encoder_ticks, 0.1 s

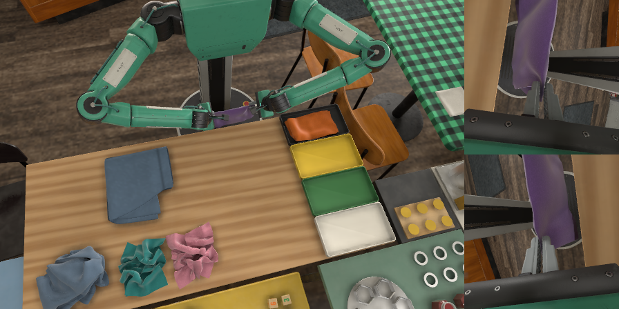R joints 82 45 -112 126 -72 58 -17, 305 -105 79, -52 34 -79, 84 0 -55, 5. L joints 90 38 -122 125 -67 49 -17, 303 81 82, -51 -34 -79, -84 1 54, 8. Torso joints 659. Base. Camera 1034 -239 1293, -39 13 -91, 25 97 3
2977,2564,774,3478,1224,2707,1857,5,3077,2485,665,3476,1281,2604,1856,8,659,0,0,2048

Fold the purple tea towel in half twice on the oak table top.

2977,2566,773,3479,1221,2706,1858,5,3075,2485,664,3475,1279,2603,1855,6,659,0,0,2048
